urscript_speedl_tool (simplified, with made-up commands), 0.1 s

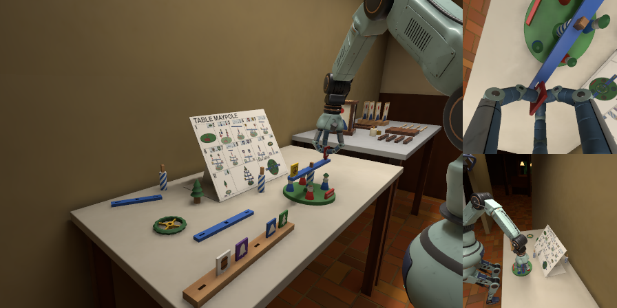R 357 262 1004, -4 100 3, -75 -5 66, 3, tips 0 -12 133, 7 5 133, -7 5 133. Base. Camera 393, 1 26 96, 100 -2 0

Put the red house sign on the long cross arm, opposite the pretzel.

speedl(in_tool([0.000, -0.002, 0.025, 0.00, 0.00, 0.00]), a=5)
rq_move(255)
set_thumb([0.000, 0.000, 0.000])
set_index([0.000, 0.000, 0.000])
set_middle([0.000, 0.000, 0.000])
set_base([0.000, 0.000, 0.00])
